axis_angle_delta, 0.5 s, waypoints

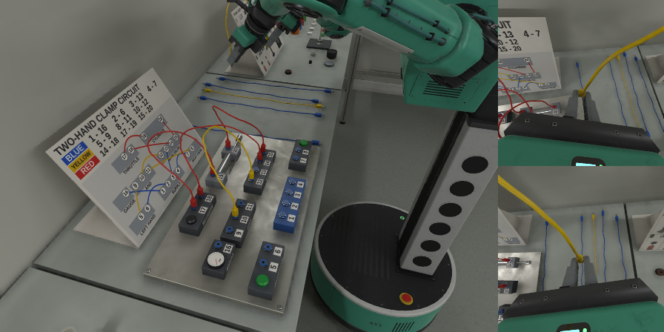R 561 -137 252, 58 9 -81, 15 -99 0, 12. L 599 127 295, 56 -17 -81, -30 -96 0, 12. Base. Camera 282 1005 684, 23 -73 -65, -96 -29 -1

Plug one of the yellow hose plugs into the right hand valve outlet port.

right position: -0.1 0.1 0.0; rotation: -0.83 -0.53 0.19 0.1; gripper: 0.0
left position: -0.2 0.1 0.1; rotation: -0.85 -0.53 -0.04 0.1; gripper: 0.0
base: -4.2 7.0 -0.1
